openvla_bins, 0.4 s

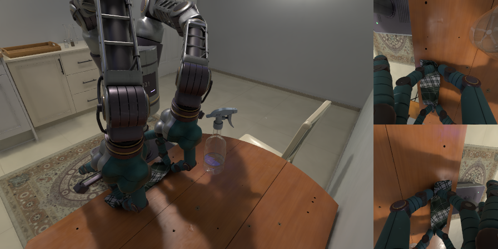R -193 219 637, -21 73 65, -74 -56 38, 12, tips 0 -23 231, 37 152 217, 0 18 234, -37 151 217. L -56 139 773, -21 74 64, 75 54 -38, 10, tips 0 22 231, 37 -149 219, 0 -17 233, -37 -152 216. Camera 1354, 2 -85 -53

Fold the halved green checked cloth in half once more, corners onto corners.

130 128 125 128 128 128 31 128 127 128 128 131 125 128 128 128 128 134 124 131 128 126 127 129 127 31 128 128 128 128 129 128 128 128 128 128 123 124
